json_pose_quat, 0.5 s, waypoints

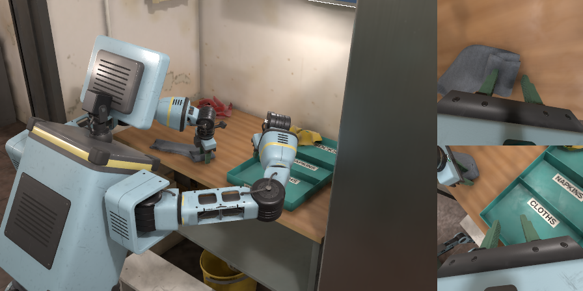R 629 -253 138, 32 47 -83, 82 -57 -1, 43. L 638 33 22, 20 23 -95, -42 -86 -29, 49. Base. Camera -620 -1073 969, 68 56 -47, 63 -77 0
{"right": {"position": [0.629, -0.253, 0.138], "rotation": [0.141, -0.847, -0.442, -0.260], "gripper": 0.043}, "left": {"position": [0.638, 0.033, 0.022], "rotation": [0.135, -0.962, 0.228, -0.072], "gripper": 0.049}, "base": [0.000, 0.000, 0.000]}

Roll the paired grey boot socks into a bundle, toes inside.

{"right": {"position": [0.629, -0.254, 0.138]}, "left": {"position": [0.642, 0.042, 0.018], "rotation": [0.134, -0.962, 0.228, -0.072], "gripper": 0.026}}
